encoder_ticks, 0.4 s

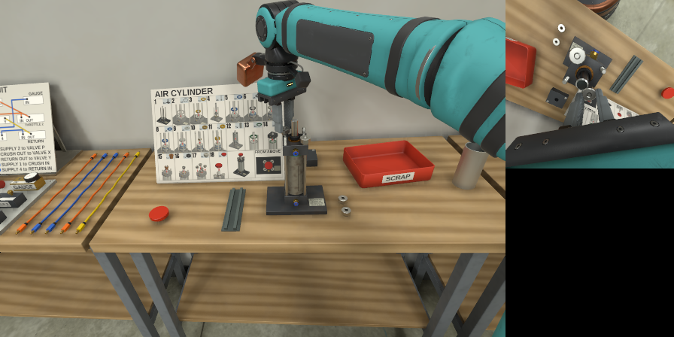R joints -16 -2 90 0 92 -12, 612 156 227, 0 0 -100, -47 88 0, 22. Base. Camera -18 317 539, 83 -10 -56, -17 -98 -9
1867,2025,3070,2047,3096,1908,22,0,0,2048

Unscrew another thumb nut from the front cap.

1865,2021,3074,2048,3093,1255,12,0,0,2048
